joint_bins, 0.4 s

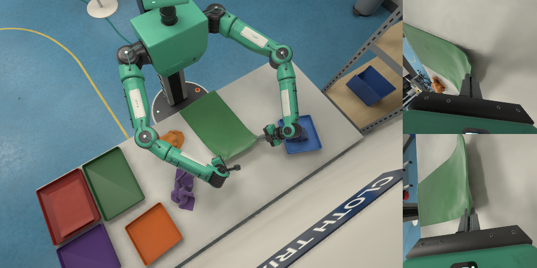R joints 78 20 -86 52 118 -89 -54, 688 -86 858, -39 47 -79, 90 0 -44, 3. L joints 88 24 -110 53 138 -83 116, 691 154 858, -38 -47 -80, 90 0 -44, 3. Torso joints 594. Base. Camera 873 -318 2015, -31 17 -94, 53 85 -1

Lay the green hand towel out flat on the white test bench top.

127 127 128 124 128 127 126 5 126 125 128 123 128 127 126 3 128 128 128 128
